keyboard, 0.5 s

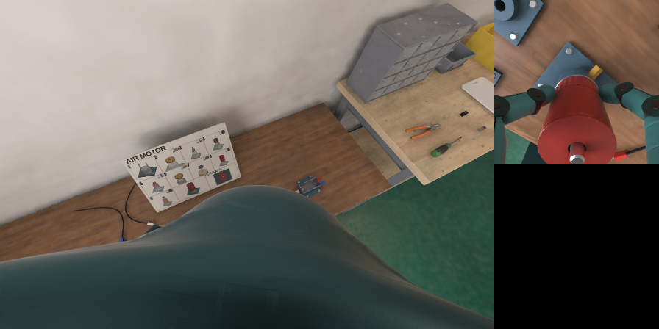R -337 888 32, 0 100 0, 82 0 57, 53, tips 0 -34 153, 30 17 152, -30 18 152. Base. Camera 957, 0 90 44, 100 0 0

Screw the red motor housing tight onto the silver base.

> d1 e21 x15
